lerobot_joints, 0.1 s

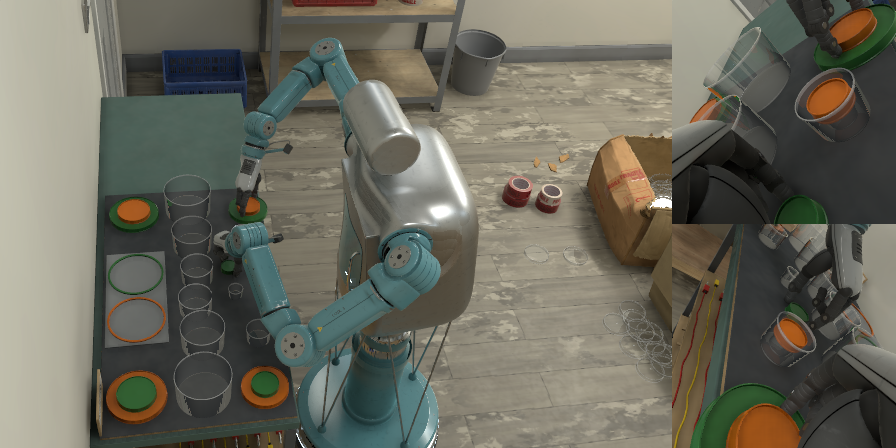R joints -7 94 -6 130 97 -35 -29, 359 -285 34, 0 1 -100, 50 87 1, 42, tips 15 6 125, 15 83 126, 6 43 74. L joints 57 11 -62 106 41 -77 15, 432 -77 24, 0 -2 -100, -50 87 -2, 30, tips 15 -13 125, 16 -72 126, 6 -44 74. Torso joints 268. Base. Camera 565 1296 1515, -20 -69 -69, -98 19 10
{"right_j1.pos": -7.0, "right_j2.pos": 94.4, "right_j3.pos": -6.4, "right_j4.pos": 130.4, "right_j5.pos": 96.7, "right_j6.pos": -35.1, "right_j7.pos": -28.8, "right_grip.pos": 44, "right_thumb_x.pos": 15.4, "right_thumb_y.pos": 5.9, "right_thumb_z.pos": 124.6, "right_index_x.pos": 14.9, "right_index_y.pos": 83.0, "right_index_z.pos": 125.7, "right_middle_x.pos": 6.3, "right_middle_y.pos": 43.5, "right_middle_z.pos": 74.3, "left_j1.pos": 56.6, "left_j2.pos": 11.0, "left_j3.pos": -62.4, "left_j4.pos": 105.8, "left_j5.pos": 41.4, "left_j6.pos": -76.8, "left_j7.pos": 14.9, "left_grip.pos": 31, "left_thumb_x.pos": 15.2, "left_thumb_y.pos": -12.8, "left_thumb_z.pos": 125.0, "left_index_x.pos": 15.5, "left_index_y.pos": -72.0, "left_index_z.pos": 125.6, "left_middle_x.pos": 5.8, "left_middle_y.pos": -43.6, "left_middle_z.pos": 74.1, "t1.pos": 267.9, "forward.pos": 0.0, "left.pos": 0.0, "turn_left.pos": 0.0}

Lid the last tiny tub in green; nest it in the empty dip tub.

{"right_j1.pos": -7.3, "right_j2.pos": 93.9, "right_j3.pos": -6.1, "right_j4.pos": 130.2, "right_j5.pos": 96.5, "right_j6.pos": -35.2, "right_j7.pos": -29.1, "right_grip.pos": 27, "right_thumb_x.pos": 15.1, "right_thumb_y.pos": 12.8, "right_thumb_z.pos": 124.6, "right_index_x.pos": 15.5, "right_index_y.pos": 78.9, "right_index_z.pos": 125.7, "right_middle_x.pos": 6.3, "right_middle_y.pos": 43.7, "right_middle_z.pos": 74.3, "left_j1.pos": 56.4, "left_j2.pos": 11.1, "left_j3.pos": -62.5, "left_j4.pos": 105.7, "left_j5.pos": 41.0, "left_j6.pos": -76.3, "left_j7.pos": 14.8, "left_grip.pos": 12, "left_thumb_x.pos": 15.3, "left_thumb_y.pos": -23.1, "left_thumb_z.pos": 124.5, "left_index_x.pos": 15.5, "left_index_y.pos": -67.9, "left_index_z.pos": 125.6, "left_middle_x.pos": 5.6, "left_middle_y.pos": -43.6, "left_middle_z.pos": 74.3, "t1.pos": 267.5, "forward.pos": 0.1, "left.pos": 0.0, "turn_left.pos": 0.0}
